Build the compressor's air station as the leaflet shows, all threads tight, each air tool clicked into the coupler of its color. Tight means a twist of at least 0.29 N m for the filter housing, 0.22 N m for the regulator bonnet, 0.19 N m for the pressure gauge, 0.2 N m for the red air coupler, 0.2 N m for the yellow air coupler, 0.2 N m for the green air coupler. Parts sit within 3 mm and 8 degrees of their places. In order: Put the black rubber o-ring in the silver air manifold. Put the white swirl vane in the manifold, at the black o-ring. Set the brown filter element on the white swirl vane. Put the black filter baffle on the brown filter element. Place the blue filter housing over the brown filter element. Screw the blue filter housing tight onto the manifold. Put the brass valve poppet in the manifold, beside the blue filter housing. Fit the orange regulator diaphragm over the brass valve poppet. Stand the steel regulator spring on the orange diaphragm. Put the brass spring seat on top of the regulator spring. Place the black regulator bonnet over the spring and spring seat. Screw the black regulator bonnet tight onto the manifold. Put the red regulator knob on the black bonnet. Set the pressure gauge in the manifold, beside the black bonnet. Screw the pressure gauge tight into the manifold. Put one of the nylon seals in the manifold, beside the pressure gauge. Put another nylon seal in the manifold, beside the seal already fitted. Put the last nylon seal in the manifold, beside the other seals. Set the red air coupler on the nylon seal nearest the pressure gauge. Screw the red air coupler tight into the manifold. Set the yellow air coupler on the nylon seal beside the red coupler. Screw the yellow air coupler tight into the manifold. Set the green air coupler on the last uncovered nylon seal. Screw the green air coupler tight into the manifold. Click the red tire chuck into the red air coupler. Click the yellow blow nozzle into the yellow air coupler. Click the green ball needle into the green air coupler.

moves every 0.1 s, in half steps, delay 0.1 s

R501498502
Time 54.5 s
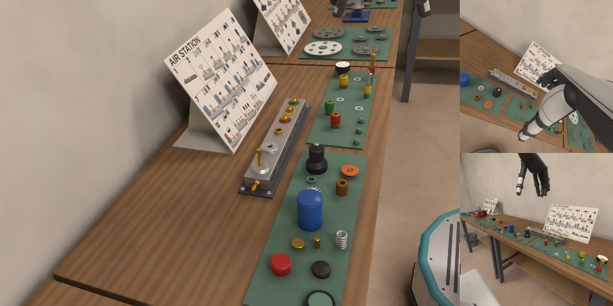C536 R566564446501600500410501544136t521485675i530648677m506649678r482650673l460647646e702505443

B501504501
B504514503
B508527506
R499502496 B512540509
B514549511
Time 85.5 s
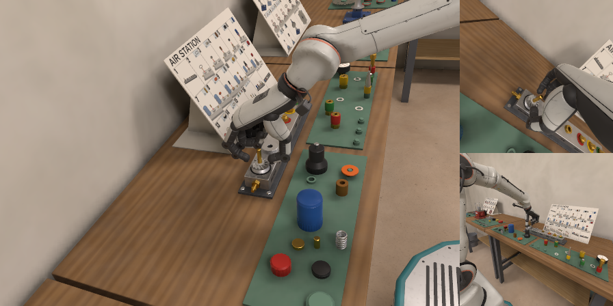C536 R498638425501600500404501528024t524535655i524598657m509561603r486558588l469556580e632551405

Rr500500503
Rr500500503l500500502
hold
Rr500499502
Rl501500501
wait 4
R502496501
R504488501
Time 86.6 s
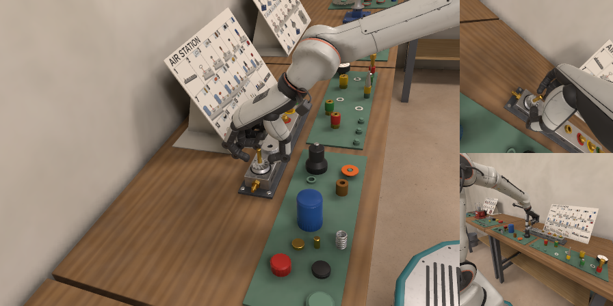C536 R498638425501600500404501528024t524535655i524598657m509561605r486557594l470556585e632551405

R504476501
R502460500
R500448500
R502452500
R502466500
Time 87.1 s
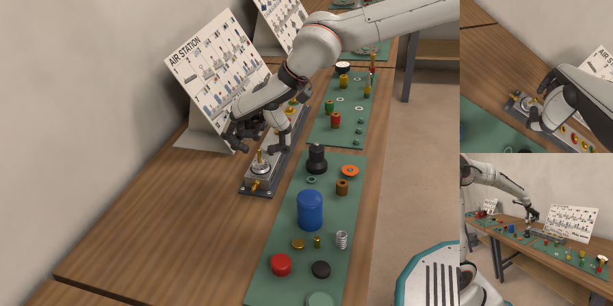C536 R498630425500600500404500528024t524535655i524598657m509561605r486557594l470556585e633550405

R500482500
R500492502
hold
hold
R504482499t500501500i500499500
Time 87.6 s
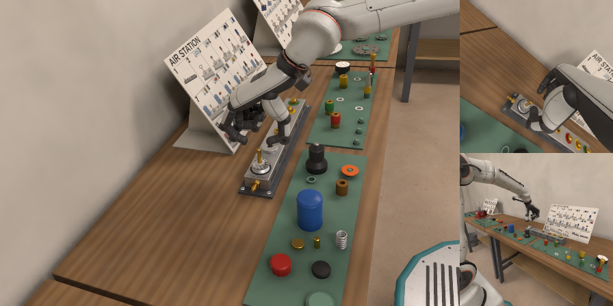C536 R498625425501600500404501528024t524535655i524598657m509561605r486557594l470556585e634550405

R510468498
R530468489500502500500
R553484479
R571506472500504500500
R585522467500504500500
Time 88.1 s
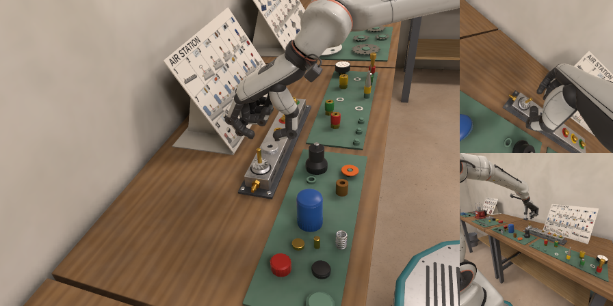C536 R503620422500600499404501529023t524536655i524598657m509561605r486557594l470556585e640549404

R593532461500504498500
R597534460500506498500
R598536462500506498500
R592534465500504498500
R577536471499504496500
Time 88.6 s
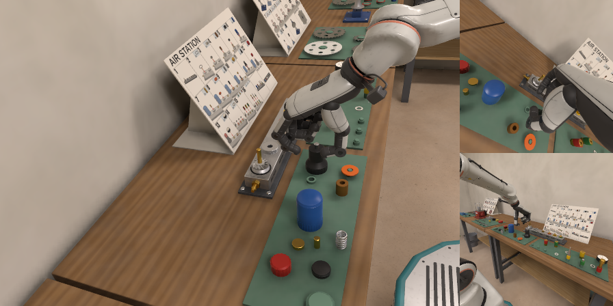C536 R528629412499600500406499534023t524536655i524598657m509561605r486557594l470556585e665549401

R558538478
R534540486499502496500
R511536495
R502522500
hold
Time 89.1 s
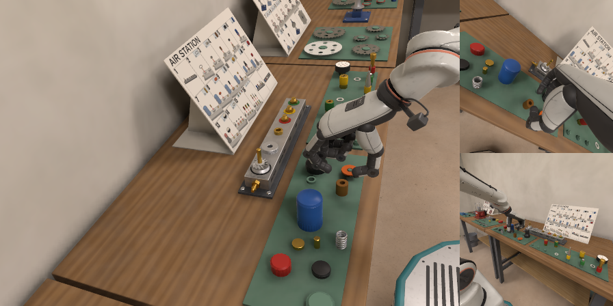C536 R541639407500600500407500536023t524536655i524597657m509561605r486557594l470556585e676552402

hold
hold
R500508500
R500518500
R500526500
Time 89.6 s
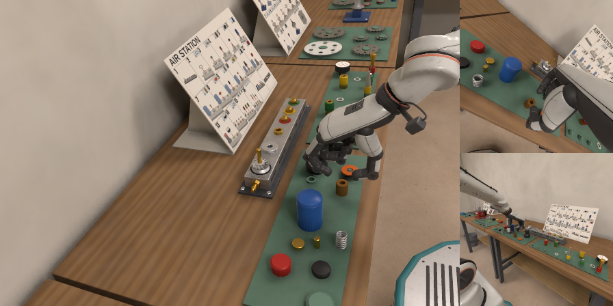C536 R541640407501600500407501536023t524536655i524597657m509561605r486557594l470556585e675551402

R498526500
R500522500
R502516501
R502506501500500500500
hold
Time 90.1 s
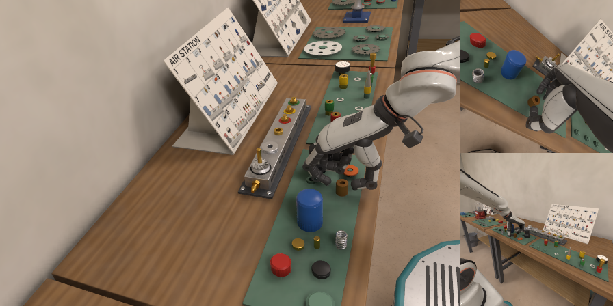C536 R541647407501600500407501536023t524536655i524597657m509561605r486557594l470556585e673551402

R500498500
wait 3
Rt500505500i500495500
hold
Ri501495500
Rt501502500i501495500
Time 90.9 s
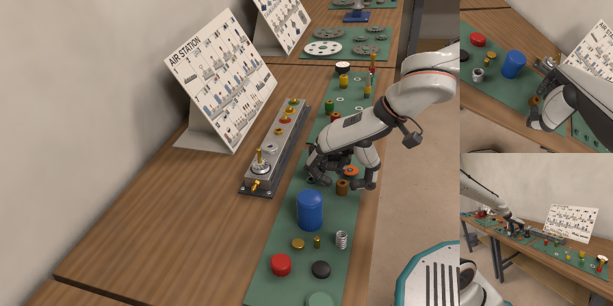C536 R541647407501600500407501536017t524539655i524594657m509561605r486557594l470556585e673551402

Ri501495500
Rt500502500i500495500
Rt500503500i500495500
Rt500504500i501495500
Rt500500499i500499499
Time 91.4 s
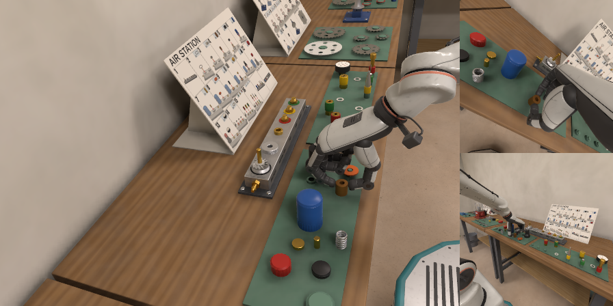C536 R541647407501600500407501536011t524542655i525587657m509561605r486557594l470556585e673551402

Rt500503498i500497498m500501499r500500498l500500498
Rt501506497i501493496m500500495r500500496l501500496
Rt501509497i502492496r500500496
Rt501508497m500500495r500500496l501501496
Rt500509497i501491497m500500495r500500496l501501496
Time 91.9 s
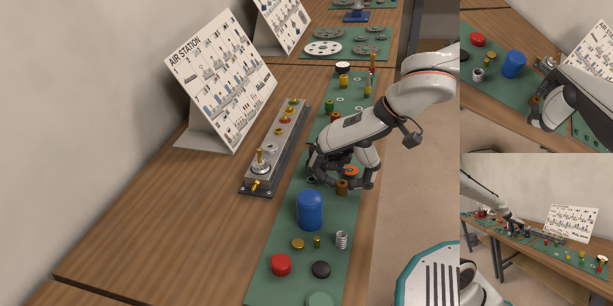C536 R541647407501600500407501536009t525543654i525585656m509562601r486557590l470556581e673551402

Rt501509497r500501496
Rm500500496r500501496l500501497
Rm500500496r500501496l500501497
hold
Rm500501496r500501496l500501497
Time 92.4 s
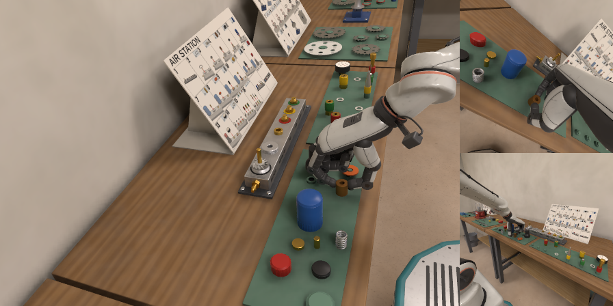C536 R541647407501600500407501536008t524544654i525585657m509562594r486558584l470558576e673551402

hold
hold
Rm500501498r499502499l500501499
R500496502
R500492500
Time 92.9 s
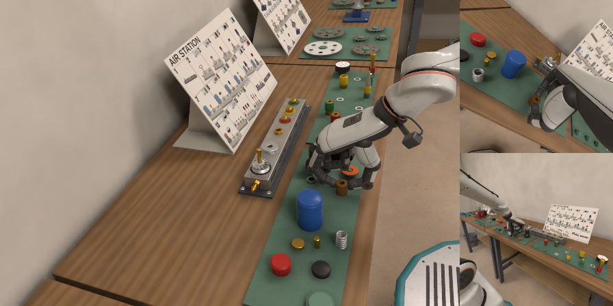C536 R541647407501600500407501536009t525544654i525585657m509563589r486559580l469559573e673551402

R500486500
R500480500
R500478500
R500478500
R502484500
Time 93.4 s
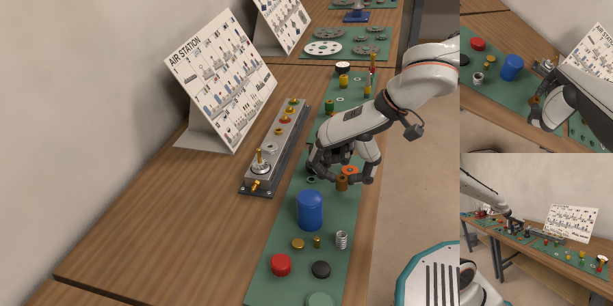C536 R541643407501600500407501536009t525544654i525585657m509564589r486560580l469560573e674551402

R502492501
hold
hold
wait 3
R498500500
hold
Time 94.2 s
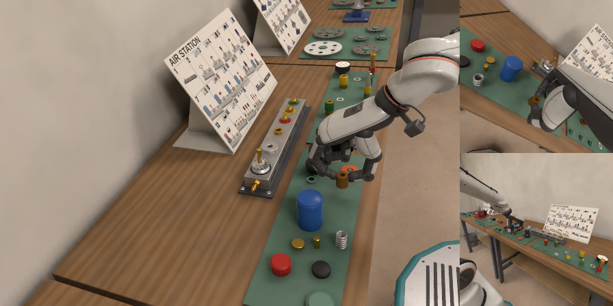C536 R541641407501600500407501536009t525544654i525585657m509564589r486560580l469560573e675551402

hold
hold
R495488505
R484476510
R465468517
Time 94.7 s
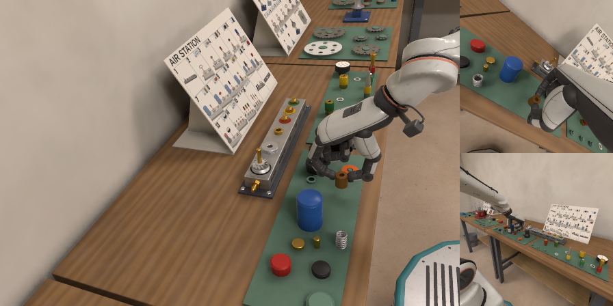C536 R540640407501600500407501536009t525544654i525585657m509564589r486560580l469560573e674551402

R446466523
R427462530
R416456535
R410452538
R411452540
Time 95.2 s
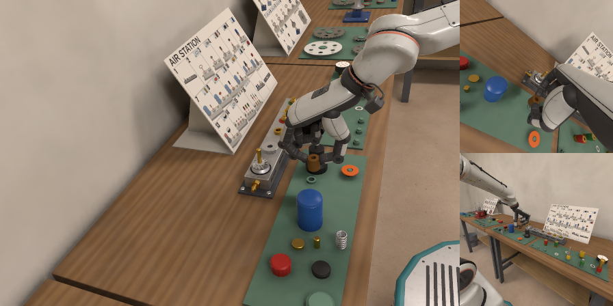C536 R524631414502600499407502536009t525544654i525585657m509564589r486560580l469560573e659549401

R414454537
R420458536
R435470530
R452486524
R472506513
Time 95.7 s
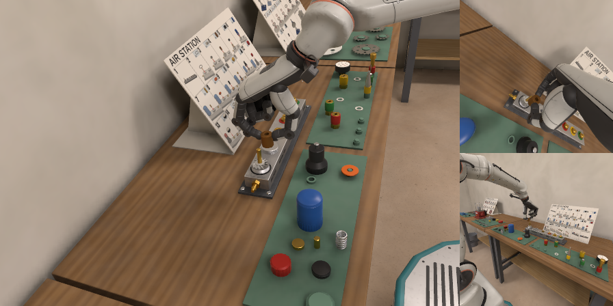C536 R502620423502600499407503536009t525544654i525585657m509564589r486560580l469560573e637550404

R489522505
R499518502
R502506500
hold
hold
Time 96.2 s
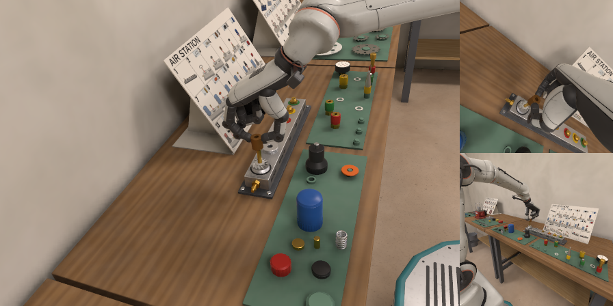C536 R497623425501600499407502536009t525544654i525585657m509564589r486560580l469560573e633551405

hold
hold
R504498501
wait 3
R504500499
R503504497i502491495r500501499
